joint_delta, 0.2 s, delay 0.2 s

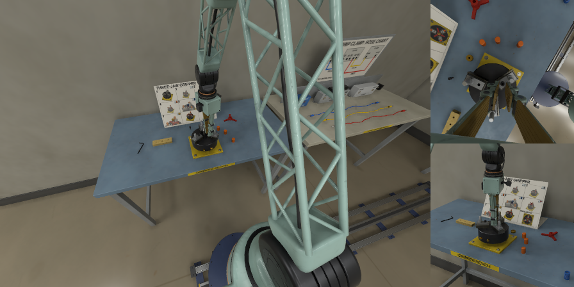R joints -5 32 118 0 29 -104, 685 61 145, 0 0 -100, -94 -33 0, 19. Torso joints 167. Camera 56 190 745, 65 -17 -74, -26 -97 0

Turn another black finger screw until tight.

R500504493500504771481
